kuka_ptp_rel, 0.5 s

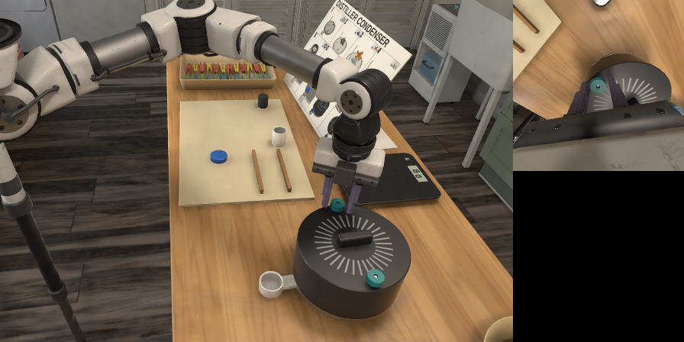R joints -35 99 93 87 81 88 64, 802 -85 113, 0 0 -100, 90 -43 0, 35. Torso joints 688. Base. Camera 560 -615 632, 12 77 -63, 99 -12 5

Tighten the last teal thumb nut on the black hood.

PTP_REL {A1 0.28, A2 2.76, A3 2.98, A4 -0.14, A5 -3.04, A6 -2.63, A7 -62.22}
